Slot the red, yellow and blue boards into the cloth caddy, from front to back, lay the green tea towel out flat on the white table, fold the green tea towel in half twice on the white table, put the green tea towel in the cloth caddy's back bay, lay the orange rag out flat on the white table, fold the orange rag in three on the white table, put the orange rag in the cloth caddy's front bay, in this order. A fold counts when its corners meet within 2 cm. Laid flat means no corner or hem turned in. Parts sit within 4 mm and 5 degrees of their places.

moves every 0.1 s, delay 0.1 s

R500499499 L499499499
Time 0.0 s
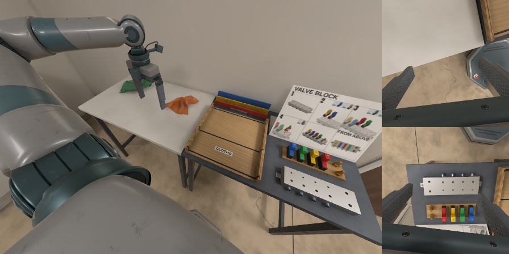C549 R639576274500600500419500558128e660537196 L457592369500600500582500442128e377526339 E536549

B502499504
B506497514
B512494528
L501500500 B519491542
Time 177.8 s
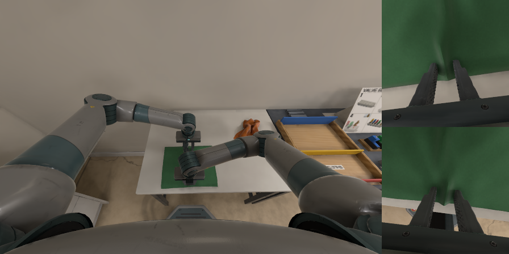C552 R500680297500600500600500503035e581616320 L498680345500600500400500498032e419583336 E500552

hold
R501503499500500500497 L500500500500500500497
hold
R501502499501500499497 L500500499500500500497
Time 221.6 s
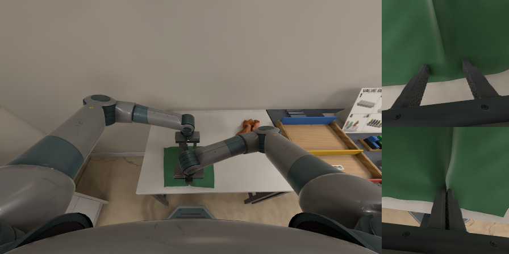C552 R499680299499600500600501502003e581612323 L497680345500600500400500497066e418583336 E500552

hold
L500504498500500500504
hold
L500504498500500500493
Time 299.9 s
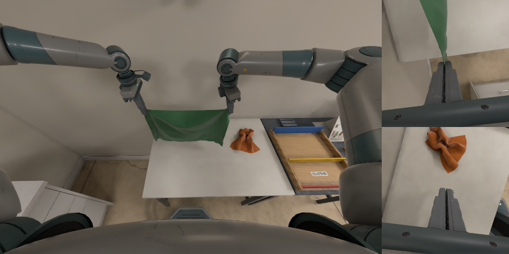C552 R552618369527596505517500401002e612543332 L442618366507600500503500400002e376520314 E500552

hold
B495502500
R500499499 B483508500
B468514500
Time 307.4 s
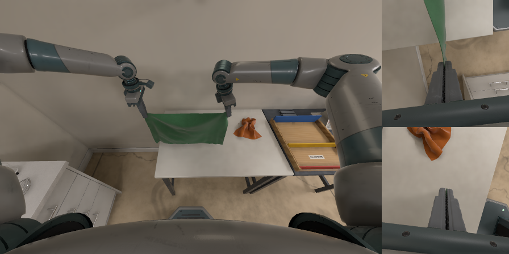C552 R553628372533594506517500401002e608548334 L439628370501600500503500400002e378526318 E500552

R501505502 L499505501500500501500
R501503500501501499500
hold
hold
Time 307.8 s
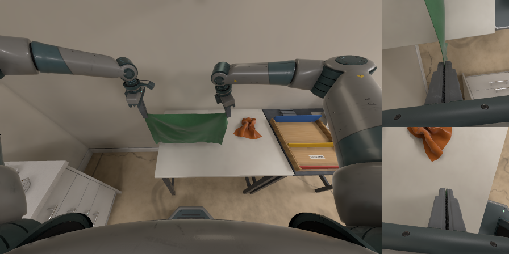C552 R554630373534594506517500401002e607549334 L439630370500600500503500400002e379528319 E500552

R501499499500500500500
hold
L500499499
hold
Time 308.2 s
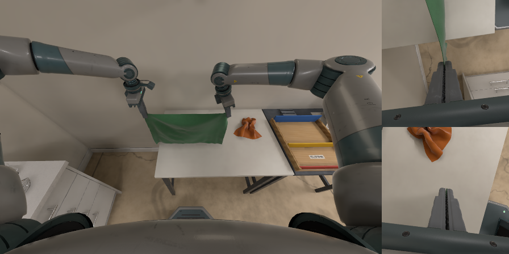C552 R554630373534594506517500401002e607549334 L439630370500600500503500400002e379528319 E500552

hold
hold
hold
hold
hold
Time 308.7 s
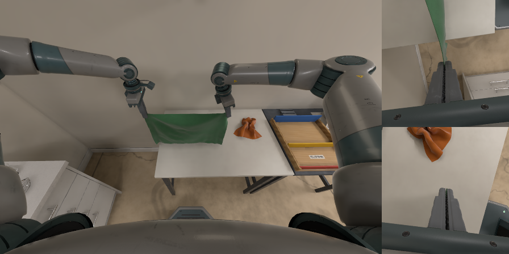C552 R554630373534594506517500401002e607549334 L439630370500600500503500400002e379528319 E500552

hold
hold
R500500497500500501500 L500500497
R500502495 L500502494
R499505490499499503500 L500506490
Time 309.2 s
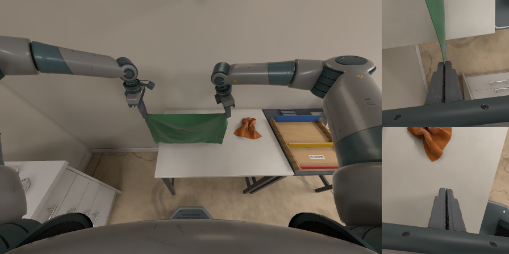C552 R554630373534594506517500401002e607549334 L439630370500600500503500400002e379528319 E500552

R499509485499499504500 L501509486
R500513479499499504500 L501513480500501500500
R501516473 L501515474
R501519469499500502500 L500517468
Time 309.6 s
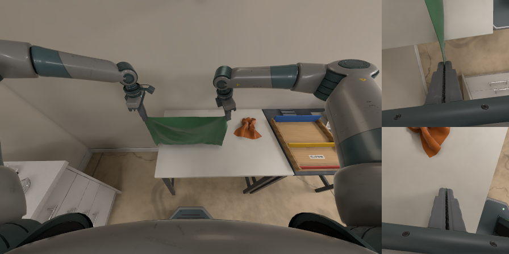C552 R553633369530595506518500402002e609551333 L439633366500600500503500400002e378529319 E500552

R500520466e509511495 L499518465
R500521466499500501500 L499519465e487521494
R500522466 L500521466499500500500
R501524467498500500500 L500524467498500500500
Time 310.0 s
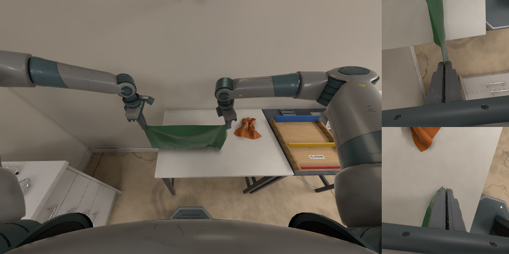C552 R553640359529596505518500402002e613555331 L438640356500600500502500400002e374533317 E500552

R502525468498500500500 L500526468498500500500
R501525467497500500500 L501527468498500500500
R501525466497500500500 L502527469497500500500
R501525467 L501527469
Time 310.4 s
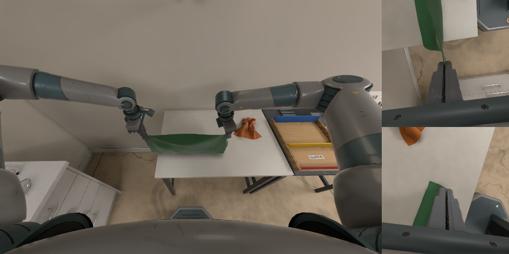C552 R554649349529596503518498402002e614561330 L438649346500600498503498400002e371540315 E500552

R502525469498500500500 L501527469497500500500
R502527470497500500500 L501527469e495530497
R502528471497501499500 L502528469497500500500
R502529471496500499500e497520498 L502528471497500500500
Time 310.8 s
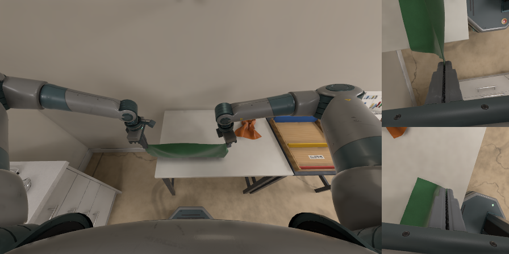C552 R554657340529596500518495402002e615567329 L439658337500600495503495400002e370546315 E500552

R502528471497500499500 L503528471497500500500
R502528471496500500500 L502528471496500500500
R502529471496500500500 L502528470496501500500
R502528471 L500527471496501500500
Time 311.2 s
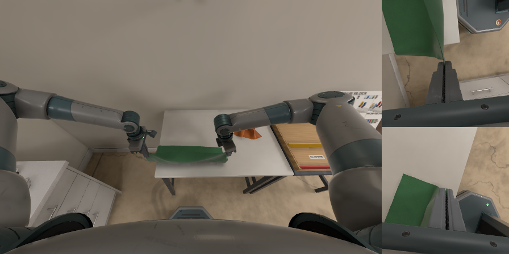C552 R555666331530595497518491402002e615573328 L440666328500600491503491400002e370554315 E500552

R501527472497500500500 L499525472497500500500
R500523475497500499500 L498522475497500500500
R499519478e497522494 L499519478e497522493
R499514485 L500514485498500500500e496522492
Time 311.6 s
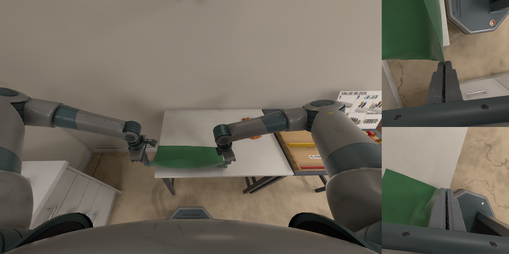C552 R555675323531595493518487402002e614580326 L439675320500599488502488401002e369561314 E500552

R499510489499500500500 L500510489
hold
hold
hold
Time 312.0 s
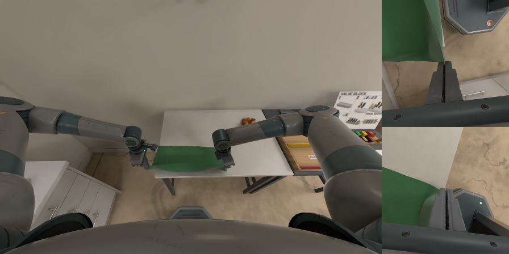C552 R555679319531595492518486403002e613585324 L439679317500599486502486401002e368567312 E500552

L501499499
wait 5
R500499500
hold
hold
hold
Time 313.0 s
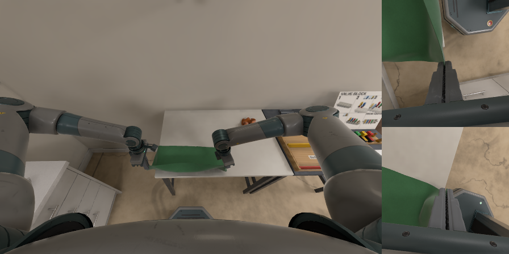C552 R555679320531595492518486403002e613585324 L439679317500599486502486401002e368568312 E500552

R500500501499501500500 L501500501
R501500503 L501500504499500500500
R501501507498501500500 L501501510498501500500
R501502511497501499500 L502502516496501499500
R501503516496501499500 L502503522495502499500
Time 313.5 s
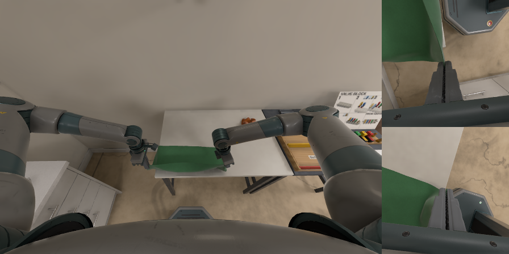C552 R555679321531595491517485403002e613585325 L439679318500599485502486401002e369568313 E500552

R501505520495501499500 L502504527495502499500
R500505523493502499500 L501505531494502500500
R500506525492503499500 L501506532493501500500
R500507526492504499500 L500508533492500500500
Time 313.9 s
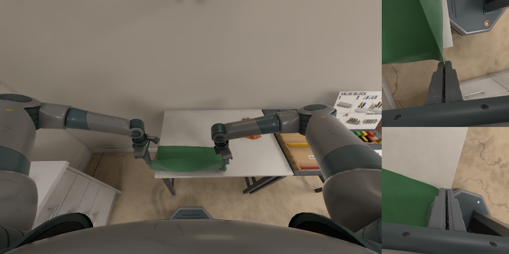C552 R555681327532594485516480403002e611585326 L440681326500598480500480402002e373567316 E500552

R500508527492504499500 L500510532491500500500
R500511527492505499500 L500511531491500500500
R500513528492505499500 L500513530492500500500
R500514527491504500500 L501515529492500500500
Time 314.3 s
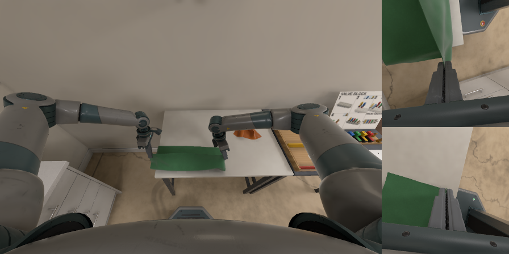C552 R555683335533591475511470405002e606586328 L439684337500595470500470405002e379570320 E500552

R501515526491503500500 L501516529491500500500
R501516525491503500500 L501518529491500500500
R501518525491503499500 L499519529491500501500
R501520525491503499500 L499520527491500501500
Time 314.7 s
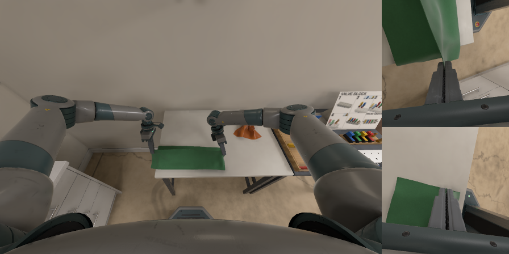C552 R555688344532588464507460409002e598589330 L439689346500592460500460408002e389577325 E500552

R500521524492503499500 L499521526491500501500
R500522521492502500500 L500523523492500500500
R498522518493502500500 L500524520493500500500
R498521515494501500500 L500522516494500500500
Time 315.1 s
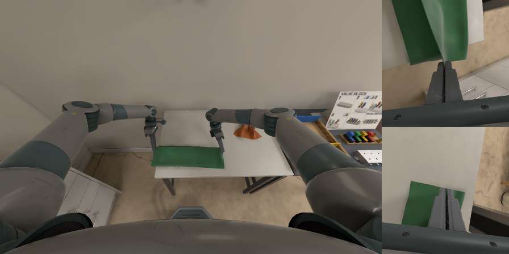C552 R555695352531583454503450413002e586595331 L439696355500587451500451413002e403587328 E500552

R498518512495501500500 L501518513495500500500
R499514508 L500513509e553526502
R500510505498500499500 L500508504498501501500
hold
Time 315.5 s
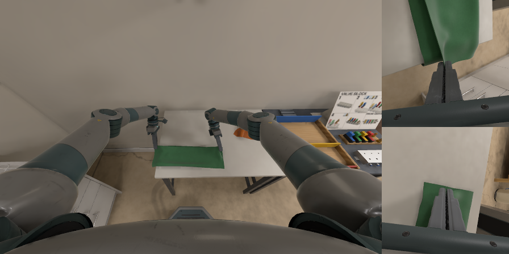C552 R554702357530580448502445417002e572601330 L439703360501583445500445417002e420597329 E500552

L501500499
hold
hold
hold
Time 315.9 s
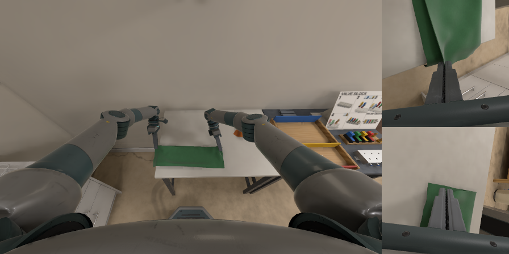C552 R554703358531579447502444417002e567602330 L439704361500583444500444417002e425599329 E500552

hold
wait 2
L499497497
R501498497
hold
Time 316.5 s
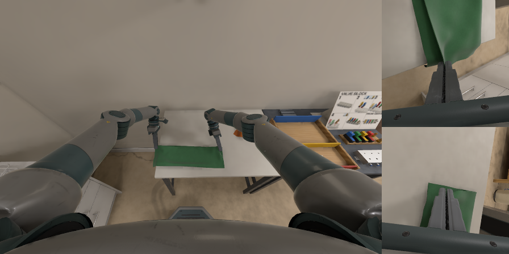C552 R554703358531579447502444417002e567602330 L439704361500583444500444417002e425599329 E500552

hold
L500498497499500500500
R500498498
L501498496
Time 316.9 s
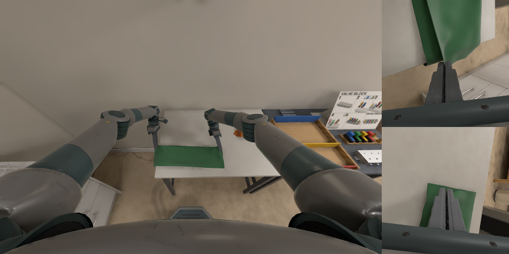C552 R554703357531579447502444417002e568602330 L438704361500583444500444417002e425599330 E500552

hold
hold
hold
hold
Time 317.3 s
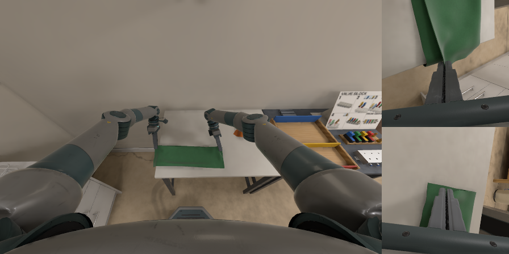C552 R554703357531579447502444417002e568602330 L439704361500583444500444417002e426599329 E500552

R501498499500500500530 L501497499500500500530
R501498501 L501496500
R500496503 L502494502e508502501
R500494506500500501500 L502492504501499500500
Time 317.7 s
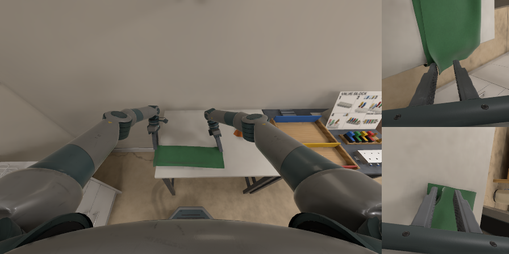C552 R554703358531579447502444417032e567602330 L439704362500583444500444417032e427599329 E500552

R500491509502501501500 L502489508502499500500
R500488512503501502500 L501486512503499500500
R500485514504501502500 L501483513504500500500
R499482514505501503500 L501480513505500500500
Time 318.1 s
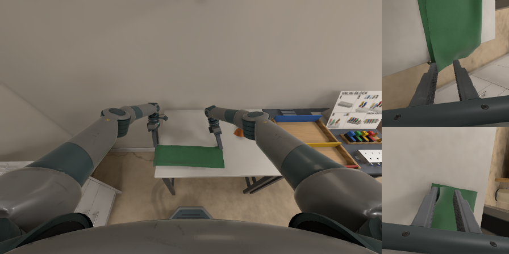C552 R554699361529580448502445416032e568600331 L439700365501584445500445416032e426597331 E500552

R498477512507500503500 L501476512507499499500
R495473508508499504500 L501474509509496498500
R493470504509497506500 L501472507511493495500
R491469501510495507500 L503472504512491493500e446467494
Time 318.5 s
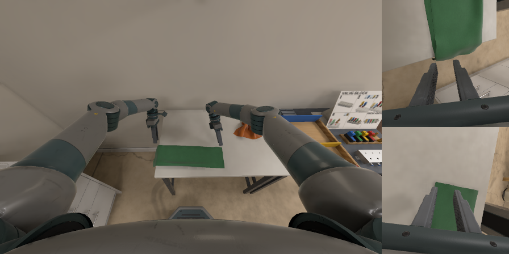C552 R553693365527585455504452412032e574595333 L439693369502588452502452412032e418589332 E500552

R491469498511494508500 L503471503512490492500
R490470495511494508500 L504471502512490492500
R491470494510494507500 L504471501512491492500
R490470494509494507500 L505471501512491493500
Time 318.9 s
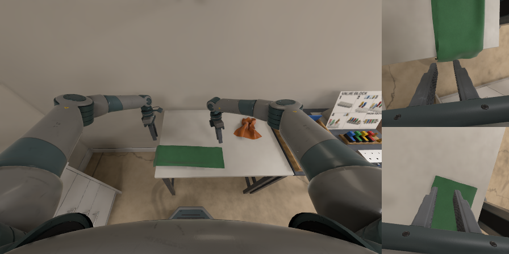C552 R550684366522592467514464408032e589587334 L440685371513593465508464407032e400579330 E500552

R491471495509494507500 L505471502511491493500
R491472496509495507500 L505473502510492493500
R492475495508495506500e519483498 L504475502509493494500
R494478495506496505500 L503479501508494495500
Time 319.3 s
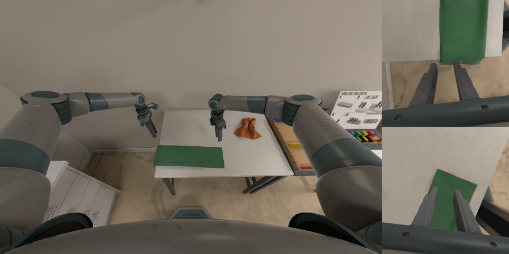C552 R547675365517596478522475406032e599580333 L442676372522595479514475404032e386572324 E500552

R495482495505496504500 L502483501506495496500
R496485496504497503500 L502486501505495496500e488492493
R497489498503498502500 L502490500
R499492498502499502500 L502492499503498498500
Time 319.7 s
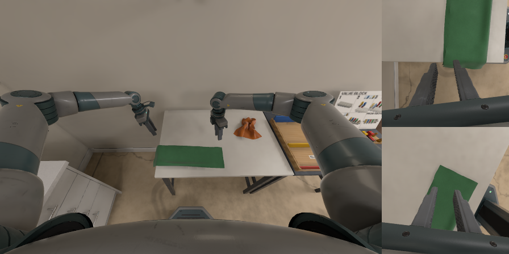C552 R545669364514598485527481405032e604576332 L442671373527595487519481404032e379568320 E500552

hold
hold
hold
R500499499
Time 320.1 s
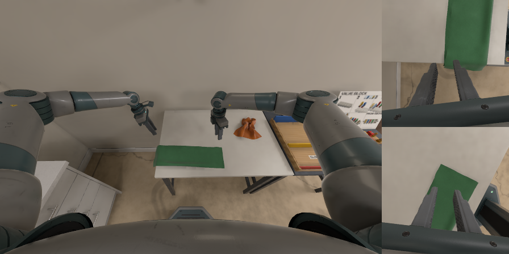C552 R545668363513598486528483405032e606575331 L442670373529595489520483404032e377567319 E500552

hold
hold
hold
hold
R500500499 L501500500
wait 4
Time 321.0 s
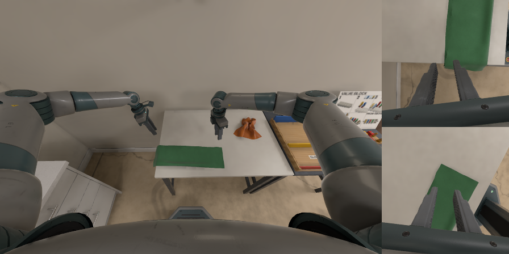C552 R545669364513598486528483405032e606575331 L443671373529595489520483404032e377567319 E500552

B500501500
B502507500
B504520501
B507534502
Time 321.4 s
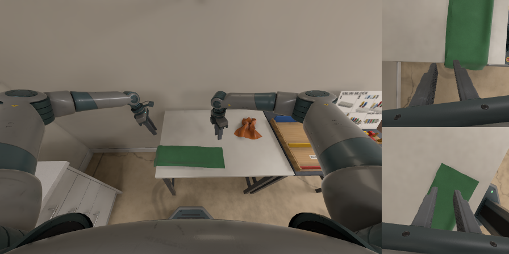C552 R544669364512598486528483405032e605575332 L442670373528595489520483403032e377567320 E500552

B509545503
B511553504
B512558505
B512558504
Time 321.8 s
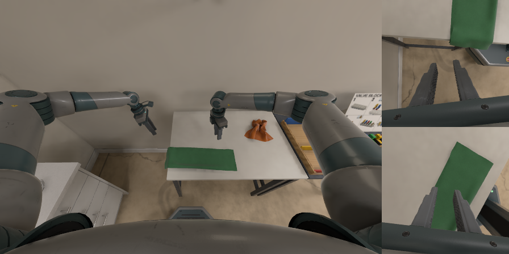C552 R544669364513598486528483405032e608575331 L442671373529595489520483404032e381567319 E500552

B511554504
B509547503
B507537503
B505525502
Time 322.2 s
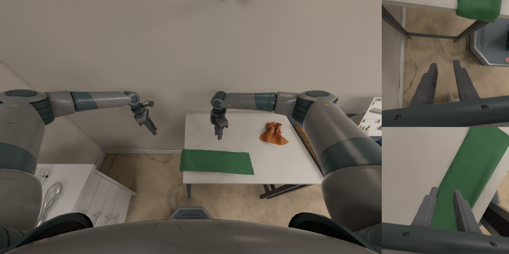C552 R545668363513598486528483405032e609575331 L443671373529595489520483404032e381567319 E500552

B503511501
hold
hold
hold
